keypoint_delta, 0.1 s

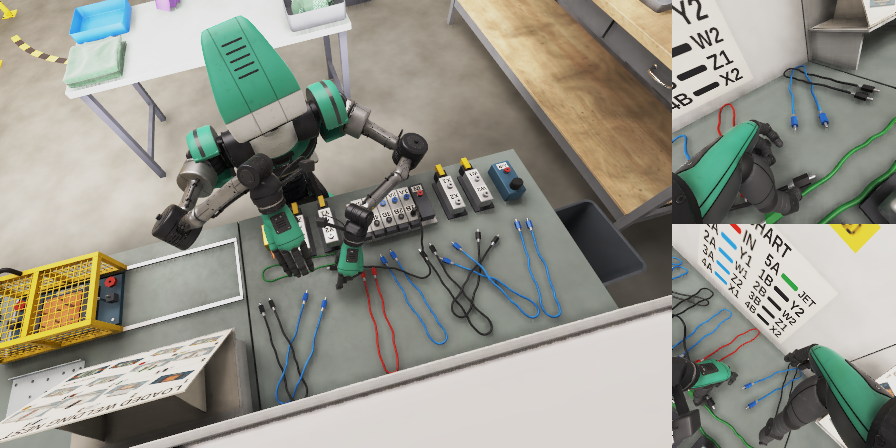R -153 702 298, 0 100 0, 41 0 -91, 96, tips 15 -12 123, 21 106 124, 4 106 125, -13 107 122, -28 104 102. L -86 964 318, -34 94 -1, -3 0 100, 43, tips 15 -7 120, 15 -87 121, 7 -44 75, -10 -40 66, -22 -39 60. Base. Camera 992, -8 89 45, 100 9 0

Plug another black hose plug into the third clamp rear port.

L500502501501500495501500504t500500500i500499501m500500499r500500500l500500500 B500500500
